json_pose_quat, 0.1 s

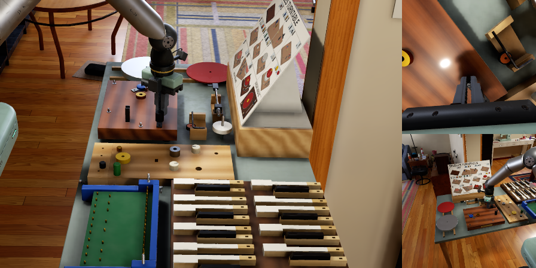R 523 270 825, 0 0 -100, 83 -56 0, 7. Base. Camera 544 -1274 1673, 5 86 -51, 100 -3 5
{"arm": {"position": [0.523, 0.270, 0.825], "rotation": [0.002, -0.882, -0.471, 0.001], "gripper": 0.007}, "base": [0.000, 0.000, 0.000]}

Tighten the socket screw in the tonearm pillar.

{"arm": {"position": [0.525, 0.269, 0.825], "rotation": [0.002, -0.941, -0.339, 0.000], "gripper": 0.000}}
